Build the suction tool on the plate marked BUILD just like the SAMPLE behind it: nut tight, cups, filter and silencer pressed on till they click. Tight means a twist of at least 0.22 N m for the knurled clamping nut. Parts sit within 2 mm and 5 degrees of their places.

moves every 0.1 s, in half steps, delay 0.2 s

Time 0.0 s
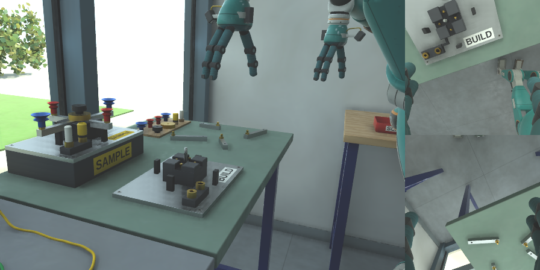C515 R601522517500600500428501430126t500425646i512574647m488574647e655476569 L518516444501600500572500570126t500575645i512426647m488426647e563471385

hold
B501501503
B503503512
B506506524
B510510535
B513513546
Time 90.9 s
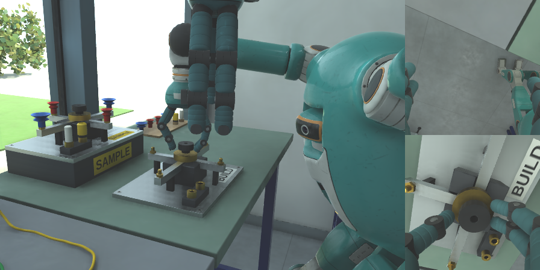C515 R493559443502600501600498508042t500470645i512529646m488529647e507505516 L503516340500600500505500600126t500575645i512426647m488426647e575470328

R502500501502390501500t500505500i500496500m500495500e500502500
R500500500499396502500m500495500
R500500500499440502500t500505500i500496500m500495500
R500500500500494500500t500505500i500496500m500495500
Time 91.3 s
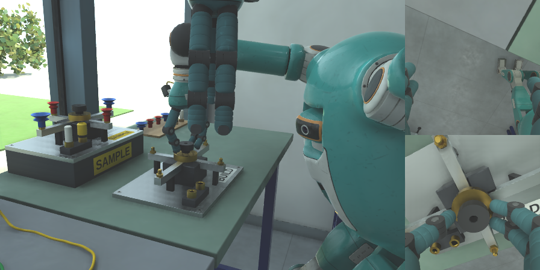C515 R493559442501600502561498579037t500473645i512527646m488526647e507506515 L503516340500600500505500600126t500575645i512426647m488426647e575471328

R500500500501550498500t500500501i500496500m500495500
R500500500501590498500t500499500i500496501m500500499e501492498
R497500501500606500500t500507497i500497499m500495498
R497500501500612500500t500521492i500488496m500486495
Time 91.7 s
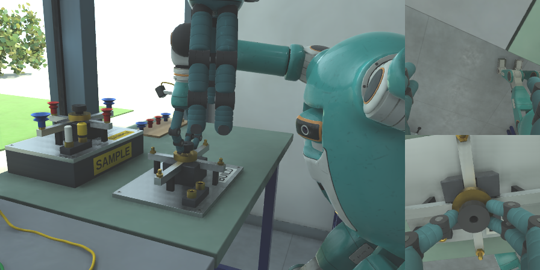C515 R493559442501600502553498585030t500476646i512523646m488523647e507507515 L503516340500600500505500600126t500575645i512426647m488426647e575471328

R500502500500610500500t500531486i500478491m500475491
R500500500500610500500t500526489i500481493m500479492e502490505
R500500500500612500500t500522491i500483494m500480494
R500498500500610500500t500523490i500482494m500480493
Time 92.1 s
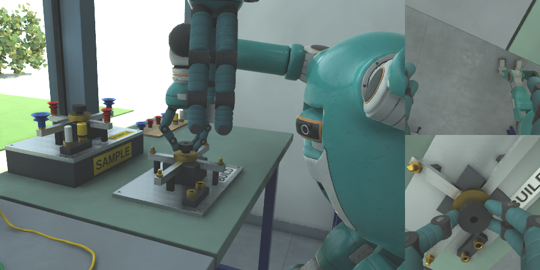C515 R493559443501600501598498521026t500478645i512522646m488522646e507506516 L503516340500600500505500600126t500575645i512426647m488426647e575470328

R500498500498610499500t500525489i500481493m500479492e501490503
R500500500498612499500t500528487i500478492m500476491
R500500500500612500500t500531484i500476490m500474489
R500498500501612498500m500473489e502486501
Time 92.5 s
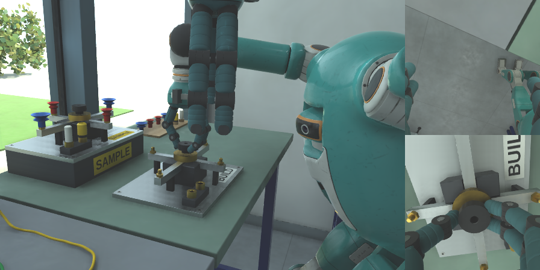C515 R493559443501600499582499443026t500479645i512522646m488522646e507504517 L503516340500600500505500600126t500575645i512426647m488426647e575470328

R500498500501612498500i500476490
R500500500500610500500
R500498500500610500500
R500498500500612500500e503484499
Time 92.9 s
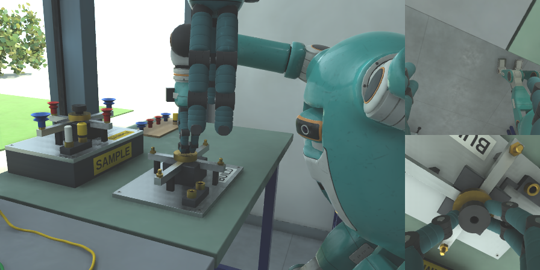C515 R493559443501600499514499401026t500479645i512521646m488521646e507502518 L503516340500600500505500600126t500575645i512426647m488426647e575470328

R498498499500612500500
R498498499500612500500
R498498499500610500500e503486499
R498498499500612500500
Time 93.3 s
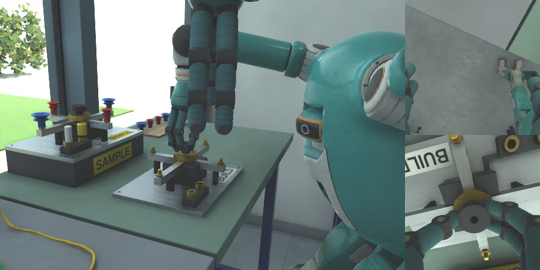C515 R494559443500600499446499416026t500479645i512521646m488521646e508499518 L503516340500600500505500600126t500575645i512426647m488426647e575470328

R498498499500612500500e504482497
R498498499500612500500
R498498499500610500500
R498498499498610499500e504482497
